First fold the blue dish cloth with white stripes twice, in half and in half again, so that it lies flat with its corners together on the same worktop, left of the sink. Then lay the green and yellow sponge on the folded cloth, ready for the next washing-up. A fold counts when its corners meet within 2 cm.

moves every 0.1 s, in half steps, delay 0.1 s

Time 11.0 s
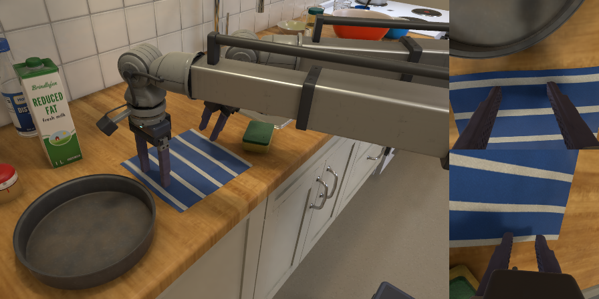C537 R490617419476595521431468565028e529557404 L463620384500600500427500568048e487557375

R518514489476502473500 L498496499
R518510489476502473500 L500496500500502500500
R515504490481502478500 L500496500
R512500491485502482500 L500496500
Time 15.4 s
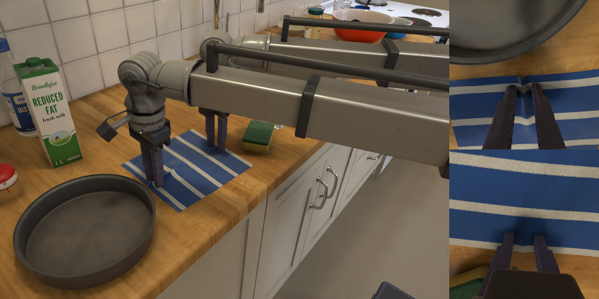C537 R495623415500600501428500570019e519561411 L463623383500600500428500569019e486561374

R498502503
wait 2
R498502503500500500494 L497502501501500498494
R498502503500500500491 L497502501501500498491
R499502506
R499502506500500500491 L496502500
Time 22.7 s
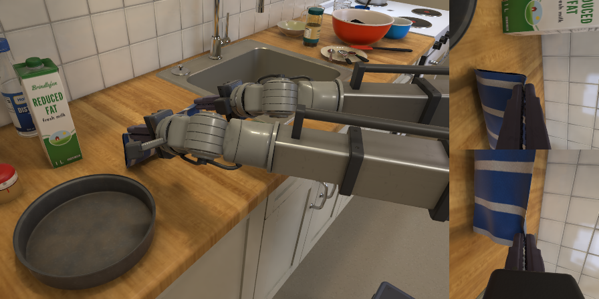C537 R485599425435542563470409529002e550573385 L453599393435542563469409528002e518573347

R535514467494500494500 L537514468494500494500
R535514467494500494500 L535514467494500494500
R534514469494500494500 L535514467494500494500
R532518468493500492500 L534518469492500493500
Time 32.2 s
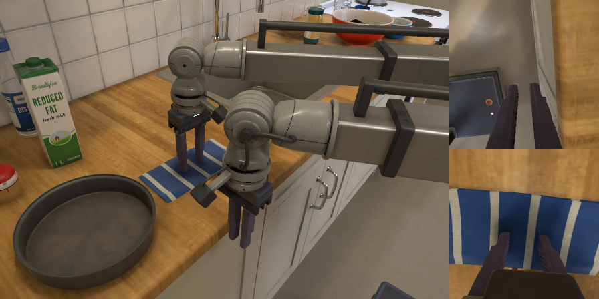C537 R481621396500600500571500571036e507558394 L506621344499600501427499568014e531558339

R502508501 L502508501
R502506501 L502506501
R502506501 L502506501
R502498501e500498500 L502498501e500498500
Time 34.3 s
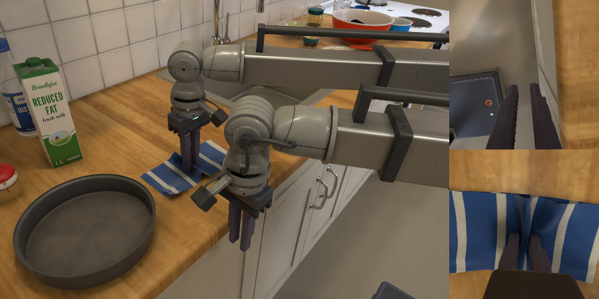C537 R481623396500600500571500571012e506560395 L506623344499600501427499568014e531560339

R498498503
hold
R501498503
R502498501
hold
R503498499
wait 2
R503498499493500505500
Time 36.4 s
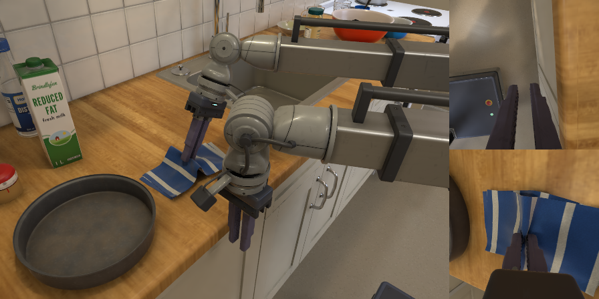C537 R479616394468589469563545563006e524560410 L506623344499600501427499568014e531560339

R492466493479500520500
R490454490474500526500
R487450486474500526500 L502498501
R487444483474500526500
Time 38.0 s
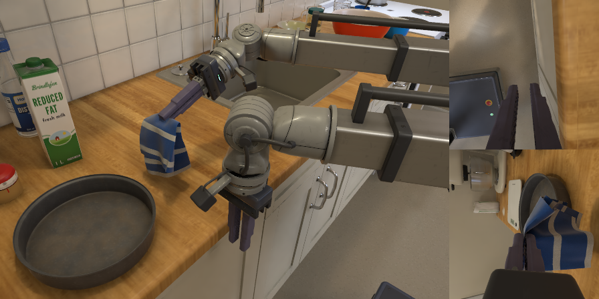C537 R469585385435539435528592528002e535560420 L506623344499600501427499568014e531560339

hold
R502496501
hold
hold
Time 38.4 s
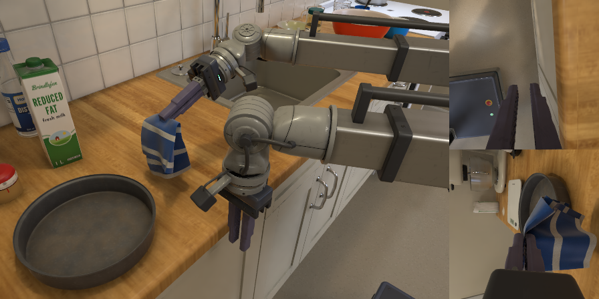C537 R470585385435539435528592528002e535560420 L506623344499600501427499568014e531560339

hold
hold
hold
hold
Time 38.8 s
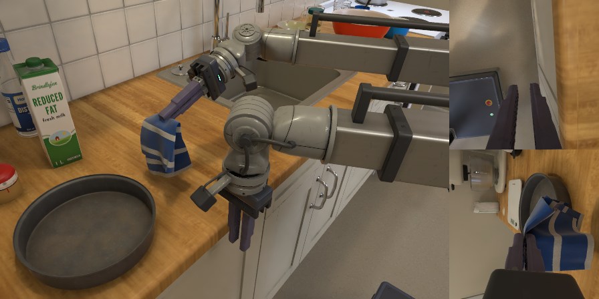C537 R470585385435539435528592528002e535560420 L506623344499600501427499568014e531560339

hold
hold
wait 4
R498498503497502496500
R495498509492504493500
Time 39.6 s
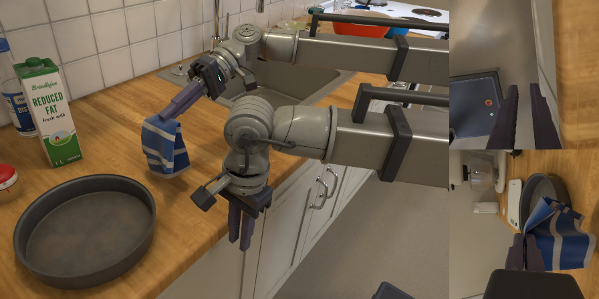C537 R469585385435539435528592527002e535560420 L506623344499600501427499568014e531560339

R490498513488508489500
R488496514485508487500
R486496513486510485500
R485498514484510484500
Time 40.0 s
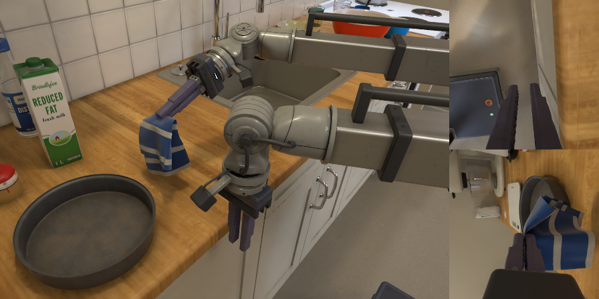C537 R468585387435539435535591520002e533560421 L506623344499600501427499568014e531560339

R485498514486510485500
R486496513486508485500
R489496512486508488500
R492496509490506490500
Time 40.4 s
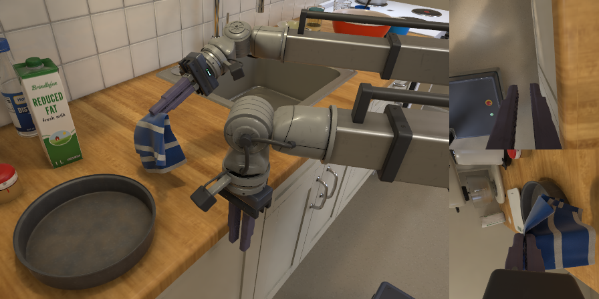C537 R464585390435539435547588506002e529560424 L506623344499600501427499568014e531560339

R496496507494504494500
hold
hold
hold
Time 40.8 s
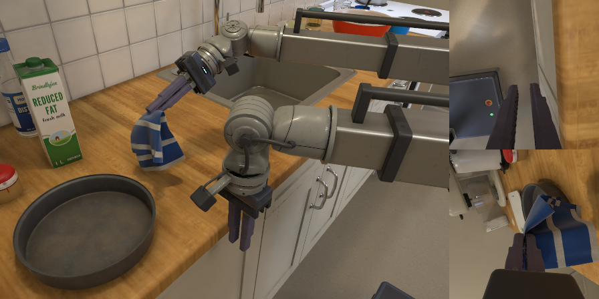C537 R463585391435539435550587502002e528560425 L506623344499600501427499568014e531560339

hold
hold
hold
R503496499
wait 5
R499492502503498506500
R495488504507494513500
R493484508510492519500
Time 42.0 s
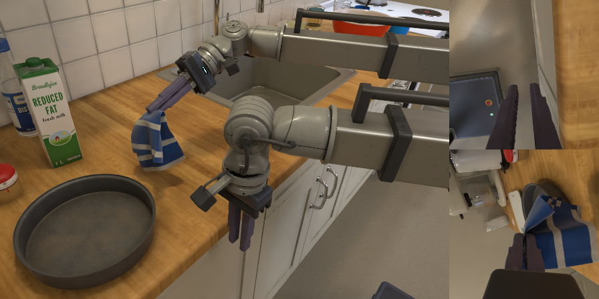C537 R462584390434538435548588504002e528560425 L506623344499600501427499568014e531560339

R493480508512490523500
R492478507513490526500
R491476508514490528500
R491476508514490528500
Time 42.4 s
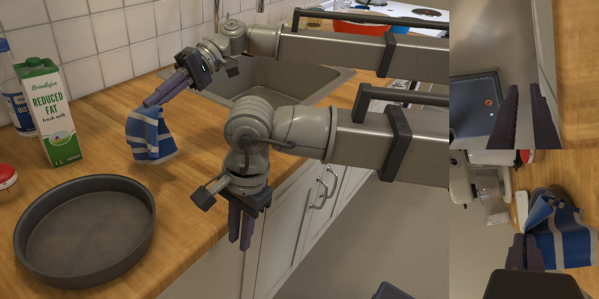C537 R460581392433533433532594514002e527560427 L506623344499600501427499568014e531560339

R491476508512490527500
R492480507512492523500
R494484506510494519500
R498488503
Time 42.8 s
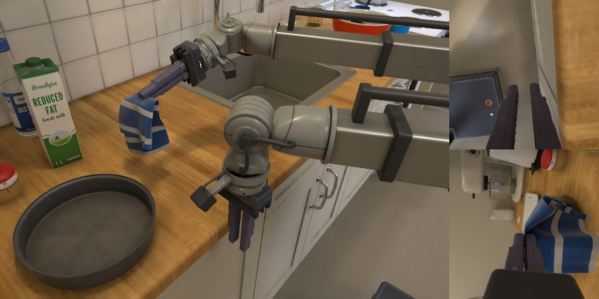C537 R458577393432527432515596524002e525560429 L506623344499600501427499568014e531560339

hold
hold
hold
R502500501 L502498501
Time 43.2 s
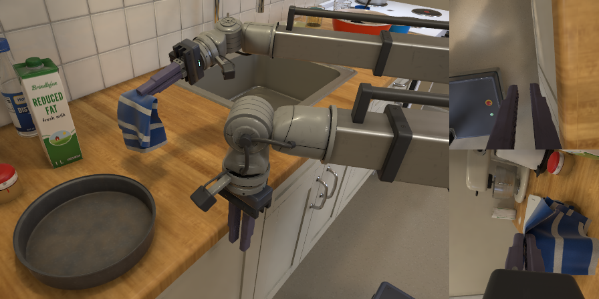C537 R458577394432526432512596525002e525560429 L506623344499600501427499568014e531560339

R502510501e498512499 L502510501e500512500
R503528499e500530500 L502528501e500530500
R503544499e498544499 L502546501e500544500
R500550500e498548499 L500550500e500548500
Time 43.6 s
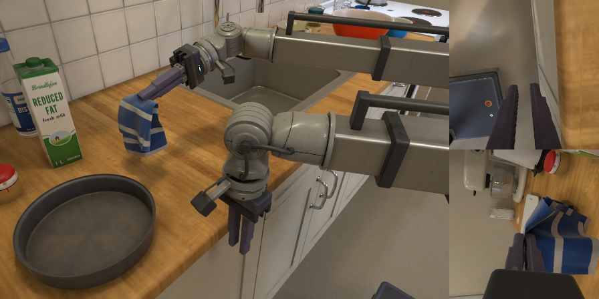C537 R458582394432526432512596525002e525565429 L506628344499600501427499568014e531565339

R502544501e500546500 L502544501e500546500
R502530501e500534500 L502530501e500534500
L502512501
hold
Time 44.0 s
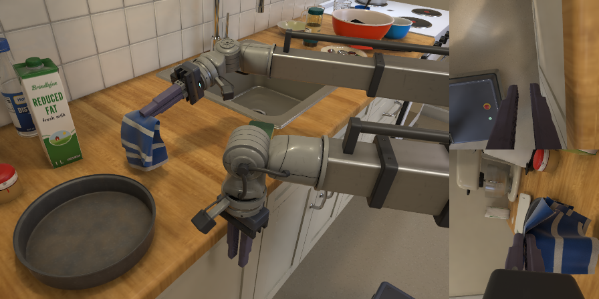C537 R458589394432526432512596525002e525572429 L506635344500600501427499568014e531572339

hold
hold
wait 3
R504506500504500497500
R507516499507500495500
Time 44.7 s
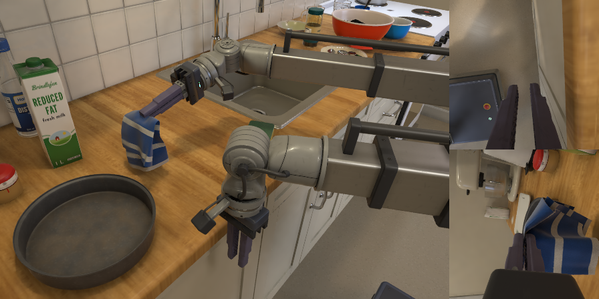C537 R458589394432527432512596526002e525572429 L506635344499600501427499568014e531572339

R514522496510498494500
R522526494511498492500
R528522491509500492500
R532516488507500492500 L503498499
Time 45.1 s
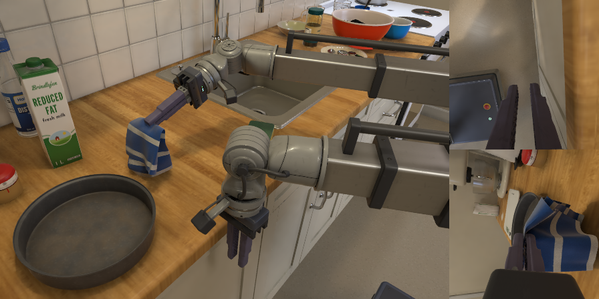C537 R462594392434535434517593533002e527572427 L506635344499600501427499568014e531572339

R534514489506500494500
R534514492504500493500
R535514499504502493500
R534514505504502493500
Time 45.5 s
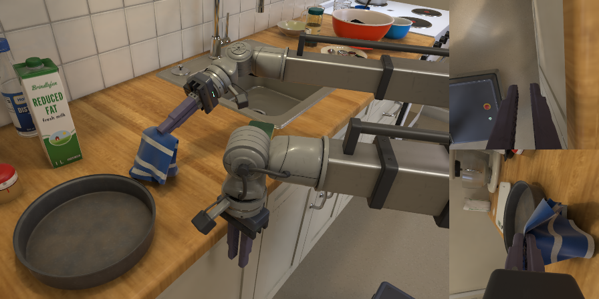C537 R468597391435540435522591535002e533572425 L506635344499600501427499568014e531572339

R534514510504502493500
R532512513502502492500
R530510517502502492500
R530510519501500494500
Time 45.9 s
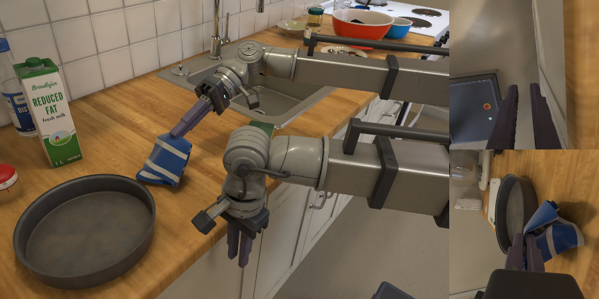C537 R474600393436545437527589537002e538572426 L506635344499600501427499568014e531572339

R530510519503500495500
R529510521503500495500
R529510521504502493500
R531512522502502492500
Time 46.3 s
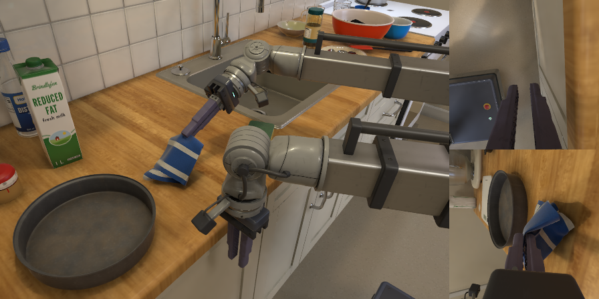C537 R479602397438548438530588538002e541572428 L506635344499600501427499568014e531572339

R530516519503502490500
R529518518506502490500
R525518516508502491500
R520516514507502492500
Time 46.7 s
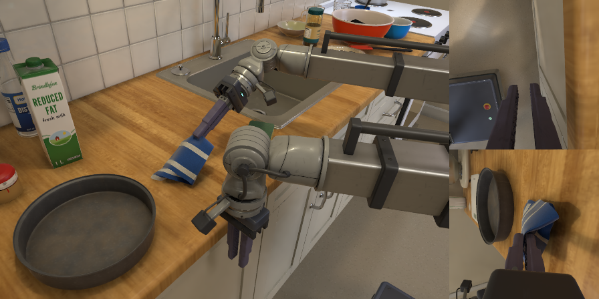C537 R485606401441554441536584541002e546572430 L506635344499600501427499568014e531572339

R511508509503500495500
hold
hold
hold
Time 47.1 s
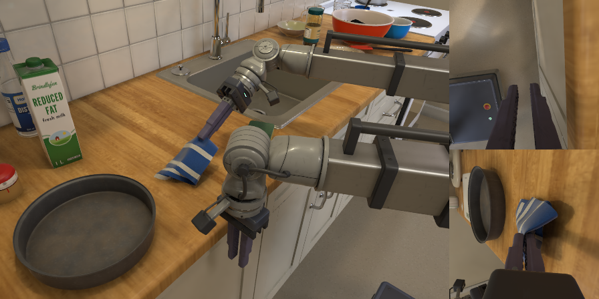C537 R486607402442557442538582542002e547572431 L506635344499600501427499568014e531572339

hold
hold
R500498500
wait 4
R509508505503502495500
R515516511505502491500
R521526519510502487500
R524532523513502485500
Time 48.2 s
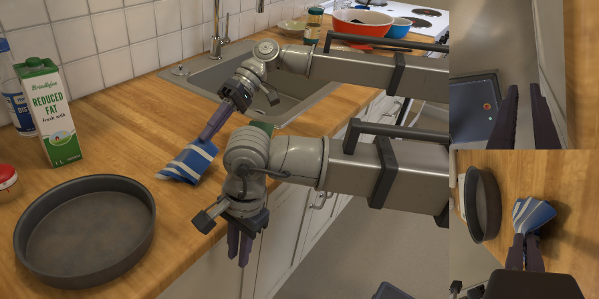C537 R488610403443560443542580543002e547572431 L506635344499600501427499568014e531572339

R525538525515502481500
R525538525517500482500
R520532521516500484500
R518524517511500488515
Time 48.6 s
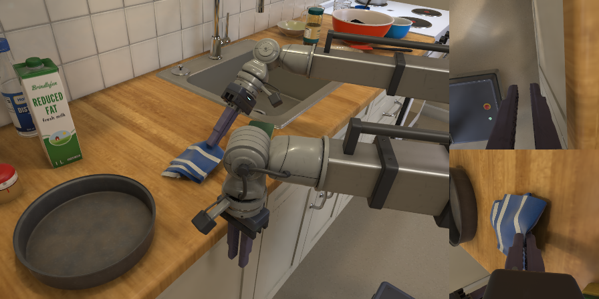C537 R492616408450570450550571550002e547572431 L506635344499600501427499568014e531572339

R510514510507500492512
hold
hold
hold
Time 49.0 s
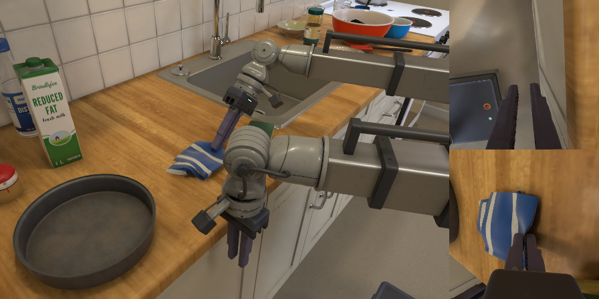C537 R494620410454576454554565554011e546572431 L506635344499600501427499568014e531572339

hold
R503498502
R511498509
R521498519
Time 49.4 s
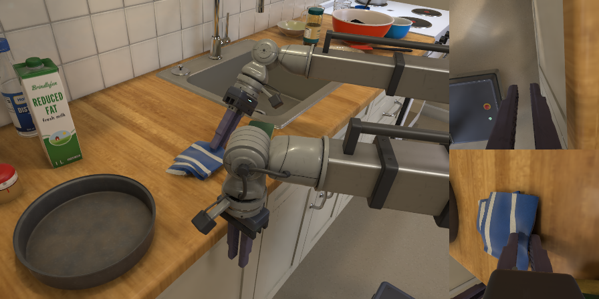C537 R495620410454576454554565554014e547572431 L506635344499600501427499568014e531572339

R527498525
R526498524
R516498516
hold
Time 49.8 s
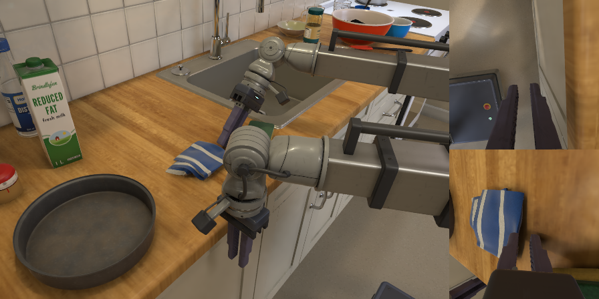C537 R499620415454576454554565554014e551572434 L506635344499600501427499568014e531572339

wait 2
R502494501 L502494501
R502482501e501484498 L502482501e500484500
R502464501e503468499 L502464501e500468500
R503448499e502456501 L502448501e500456500
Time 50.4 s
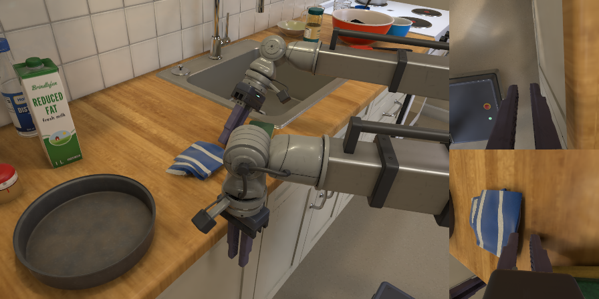C537 R499618415454576454554565553014e551569435 L506633344499600501427499568014e531569339

R503438499e505452503 L502438501e500452500
R502438501e505452503 L500436500e500452500
R501442503e502452501 L500438500e500452500
R500448500e498452499 L500442500e500452500
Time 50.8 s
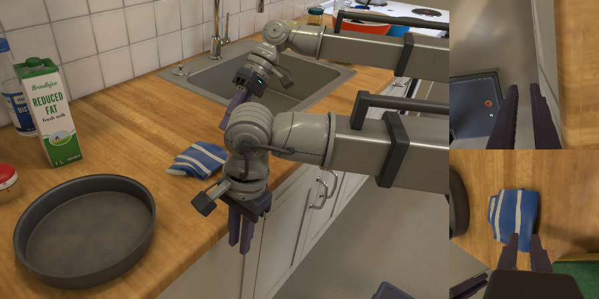C537 R499608415453575453553566553014e552561435 L506624344499600501427499568014e531561339

R500460500e496456495 L502454501e500456500
R503478499e497476496
hold
R502500501
